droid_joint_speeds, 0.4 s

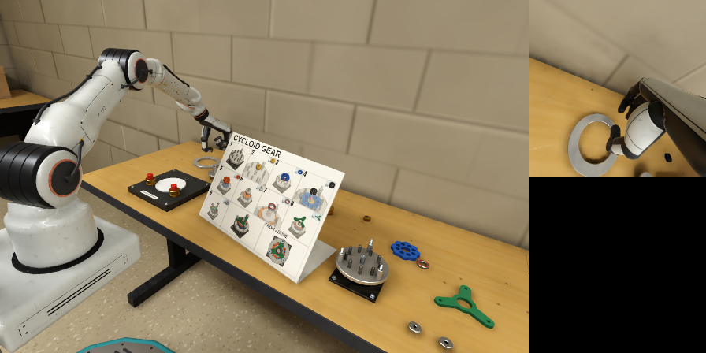R joints -16 56 60 -50 48 52, 862 154 54, -1 0 -100, 90 -43 -1, 18, tips 24 39 154, 24 95 156, 9 62 106, -14 57 94, -30 55 85. Torso joints 507. Base. Camera -213 -624 565, 81 39 -43, 46 -89 5

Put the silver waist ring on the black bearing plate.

[0.01, 0.04, -0.06, 0.02, 0.01, -0.04, 0.86, 0.000, 0.000, 0.000, 0.000, 0.000, 0.000, 0.000, 0.000, 0.000, 0.000, 0.000, 0.000, 0.000, 0.000, 0.000, 0.000, 0.000, 0.000, 0.000]
